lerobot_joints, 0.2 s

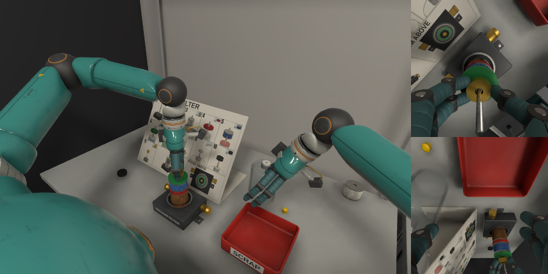R joints 86 79 -47 110 114 -76 -125, 468 -166 161, 3 50 -86, -100 5 0, 110, tips 0 -65 145, 12 62 147, -12 63 147. L joints 128 56 -85 112 -68 83 -64, 411 64 155, -1 0 -100, -82 -57 1, 23, tips 0 21 145, 12 -20 146, -12 -18 146. Torso joints 426. Base. Camera 0 -261 563, 76 43 -50, 49 -87 0
{"right_j1.pos": 86.4, "right_j2.pos": 79.1, "right_j3.pos": -47.3, "right_j4.pos": 110.0, "right_j5.pos": 114.4, "right_j6.pos": -76.3, "right_j7.pos": -125.1, "right_grip.pos": 87, "right_thumb_x.pos": 0.0, "right_thumb_y.pos": -64.5, "right_thumb_z.pos": 145.2, "right_index_x.pos": 11.5, "right_index_y.pos": 62.4, "right_index_z.pos": 146.8, "right_middle_x.pos": -11.5, "right_middle_y.pos": 63.1, "right_middle_z.pos": 146.6, "left_j1.pos": 127.6, "left_j2.pos": 55.7, "left_j3.pos": -85.5, "left_j4.pos": 112.0, "left_j5.pos": -67.9, "left_j6.pos": 82.9, "left_j7.pos": -63.6, "left_grip.pos": 18, "left_thumb_x.pos": 0.0, "left_thumb_y.pos": 21.4, "left_thumb_z.pos": 145.1, "left_index_x.pos": 11.5, "left_index_y.pos": -19.8, "left_index_z.pos": 146.0, "left_middle_x.pos": -11.5, "left_middle_y.pos": -18.0, "left_middle_z.pos": 146.3, "t1.pos": 426.4, "forward.pos": 0.0, "left.pos": 0.0, "turn_left.pos": 0.0}

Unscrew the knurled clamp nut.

{"right_j1.pos": 86.8, "right_j2.pos": 79.3, "right_j3.pos": -48.3, "right_j4.pos": 110.0, "right_j5.pos": 114.6, "right_j6.pos": -75.8, "right_j7.pos": -125.3, "right_grip.pos": 88, "right_thumb_x.pos": 0.0, "right_thumb_y.pos": -65.2, "right_thumb_z.pos": 145.1, "right_index_x.pos": 11.5, "right_index_y.pos": 62.8, "right_index_z.pos": 146.7, "right_middle_x.pos": -11.5, "right_middle_y.pos": 63.4, "right_middle_z.pos": 146.5, "left_j1.pos": 131.1, "left_j2.pos": 55.4, "left_j3.pos": -90.0, "left_j4.pos": 111.7, "left_j5.pos": -66.1, "left_j6.pos": 80.2, "left_j7.pos": -36.4, "left_grip.pos": 7, "left_thumb_x.pos": 0.0, "left_thumb_y.pos": -0.3, "left_thumb_z.pos": 136.0, "left_index_x.pos": 11.5, "left_index_y.pos": -3.6, "left_index_z.pos": 140.6, "left_middle_x.pos": -11.5, "left_middle_y.pos": -2.3, "left_middle_z.pos": 140.7, "t1.pos": 427.2, "forward.pos": 0.1, "left.pos": -0.1, "turn_left.pos": 0.0}
